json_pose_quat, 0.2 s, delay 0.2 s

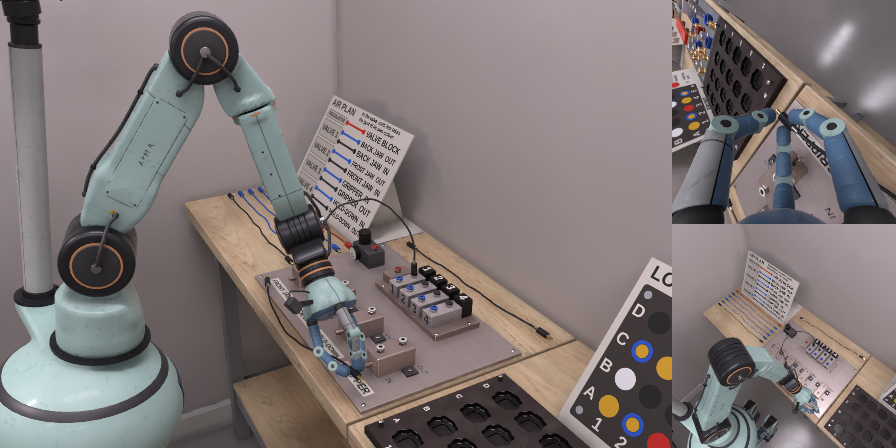R 257 -309 64, -9 -72 -69, 9 68 -73, 16, tips 0 -19 146, 13 7 148, -13 7 148. Camera -279 -1015 755, 53 73 -44, 81 -59 -2
{"arm": {"position": [0.257, -0.309, 0.064], "rotation": [0.025, -0.058, -0.916, 0.395], "gripper": 0.016, "thumb": [0.000, -0.019, 0.146], "index": [0.013, 0.007, 0.148], "middle": [-0.013, 0.007, 0.148]}}

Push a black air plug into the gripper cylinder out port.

{"arm": {"position": [0.236, -0.327, 0.076], "rotation": [0.050, -0.118, -0.918, 0.376], "gripper": 0.000, "thumb": [0.000, -0.019, 0.147], "index": [0.009, 0.007, 0.147], "middle": [-0.008, 0.007, 0.147]}}
